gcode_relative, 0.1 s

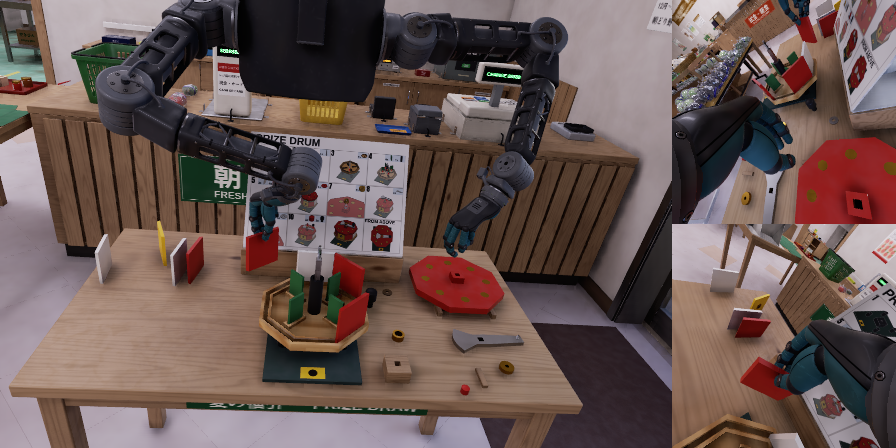R 286 -79 984, -2 -2 -100, -79 -61 3, 3, tips 15 37 124, 24 54 126, 6 56 125, -10 42 56. L 282 388 972, 0 0 -100, -48 88 0, 16, tips 15 -31 124, 24 -62 125, 6 -62 125, -10 -40 66. Base. Camera 1208 -11 1516, -88 9 -47, 5 99 10

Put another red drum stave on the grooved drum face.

T1 G91 G1 X6.5 Y11.7 Z-6.4 A-0.1 B0.0 C1.2 S0.0
